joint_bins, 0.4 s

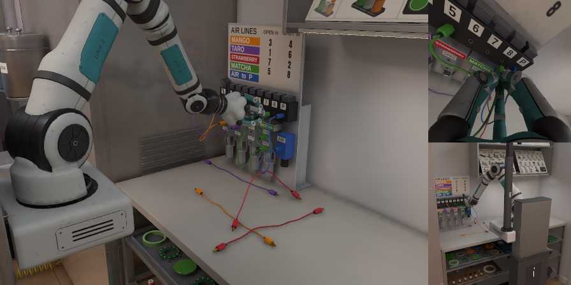R joints -25 31 113 46 -42 80, 738 186 282, 94 -9 -32, -18 -94 -27, 5, tips 0 -12 148, 10 -4 147, 5 7 146, -6 8 147, -8 -4 147. Torso joints 764. Base. Camera -85 -710 594, 55 77 -32, 81 -58 0

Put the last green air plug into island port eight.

127 133 121 136 127 122 0 128 128 128 128 128 128 128 128 128 128 128 128 128 128 128 128 128 128 128
